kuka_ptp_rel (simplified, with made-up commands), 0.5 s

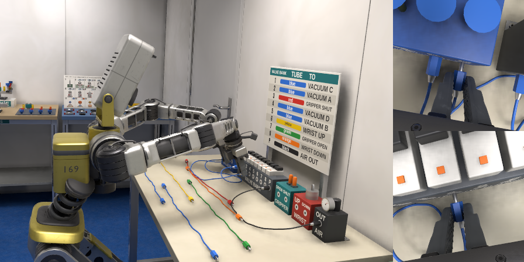R joints 103 -10 -104 46 -87 75 -124, 597 67 56, 37 0 -93, 0 -100 0, 15. L joints 107 41 -106 79 -90 71 -142, 598 252 56, 36 0 -93, -1 -100 0, 15. Torso joints 239. Base. Camera -87 -1348 521, 31 93 -19, 95 -31 6

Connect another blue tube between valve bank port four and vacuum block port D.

R: PTP_REL {A1 -1.30, A2 -2.74, A3 0.20, A4 -7.20, A5 0.21, A6 -0.11, A7 -4.27}
R: GRIP(5.0)
L: PTP_REL {A1 -0.96, A2 -2.08, A3 0.47, A4 -4.30, A5 0.66, A6 -0.26, A7 -2.17}
L: GRIP(5.0)
SET_base({forward -0.3, left 0.0, turn_left 0.01})
